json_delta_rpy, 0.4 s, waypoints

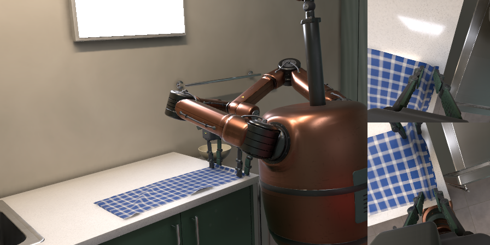R 419 -41 935, 18 -2 -98, -7 -100 1, 32. L 607 -52 934, 1 0 -100, -7 -100 0, 32. Camera -757 1188 1494, 77 -61 -19, -63 -78 -7

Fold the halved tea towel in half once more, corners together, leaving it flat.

{"right": {"position": {"x": 1.1, "y": 3.5, "z": -11.1}, "rotation": {"roll": 0.1, "pitch": 0.5, "yaw": 0.0}, "grip": 0.15}, "left": {"position": {"x": -0.1, "y": 4.9, "z": -11.6}, "rotation": {"roll": 0.3, "pitch": 0.3, "yaw": 0.0}, "grip": 0.15}}
